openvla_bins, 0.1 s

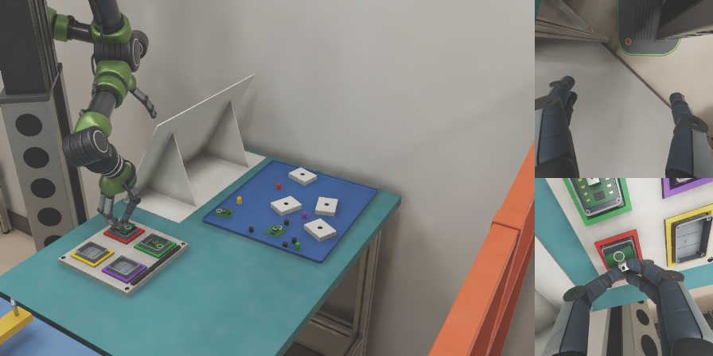R -353 100 1376, -7 85 52, -69 34 -64, 5, tips 0 -11 145, 12 12 147, -12 10 146. L -439 -199 1822, 12 85 51, -99 14 -1, 126, tips 0 75 145, 12 -74 147, -12 -74 147. Base. Camera 1695, 1 -86 -50

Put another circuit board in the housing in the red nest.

128 129 129 128 133 129 3 128 128 128 128 128 128 128 128 128 128 128 128 128 128 128 255 128 128 128 128 128 128 128 128 128 128 128 128
